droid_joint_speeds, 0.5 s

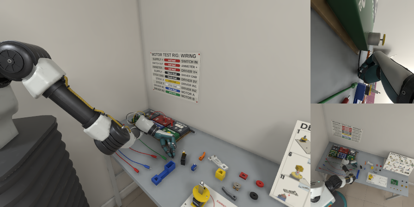R joints -9 34 68 -13 -93 62, 133 -618 13, -75 -11 -65, 15 -99 0, 0, tips 14 36 124, 16 56 127, 6 44 65, -10 43 57, -21 41 52. Torso joints 452. Base. Camera -463 -476 580, 91 -11 -41, -15 -99 -7

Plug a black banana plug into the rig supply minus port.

[0.02, -0.02, -0.04, -0.02, 0.03, 0.00, 1.00, 0.002, -0.006, 0.002, -0.001, 0.006, 0.002, 0.000, 0.000, 0.004, 0.000, -0.002, 0.004, 0.000, -0.001, 0.004, 0.000, 0.000, 0.000, 0.000]
